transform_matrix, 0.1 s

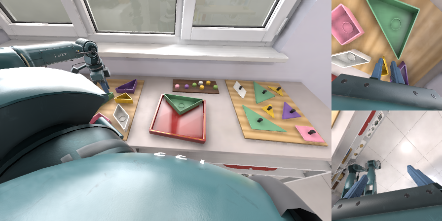R 287 -385 310, 0 0 -100, 0 -100 0, 110. L 269 609 109, 0 0 -100, 59 81 0, 22. Base. Head 40 50. Camera 88 49 525, 49 41 -77, 64 -77 0
right matrix: 1.000 0.000 0.000 0.287 0.000 -1.000 0.000 -0.385 0.000 0.000 -1.000 0.310; gripper: 0.110
left matrix: -0.811 0.585 0.002 0.269 0.585 0.811 -0.004 0.609 -0.004 -0.002 -1.000 0.109; gripper: 0.022
base: 0.000 0.000 0.000
head: 0.697 0.872

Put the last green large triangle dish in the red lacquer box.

left matrix: -0.795 0.606 -0.001 0.251 0.606 0.795 0.000 0.645 0.001 -0.001 -1.000 0.109; gripper: 0.020
